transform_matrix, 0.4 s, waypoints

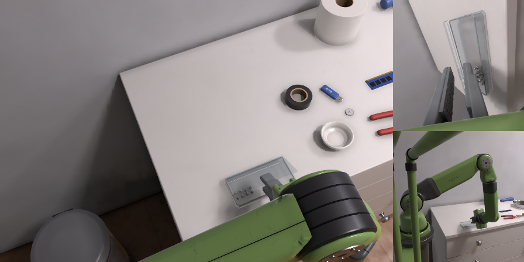R 370 161 50, 0 85 -53, 0 -53 -85, 16. Camera 160 -105 781, 15 50 -85, 93 -37 -6
matrix: 1.000 0.000 0.000 0.370 0.000 -0.531 0.847 0.161 0.000 -0.847 -0.531 0.050; gripper: 0.016

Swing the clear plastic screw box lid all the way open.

gripper: 0.000
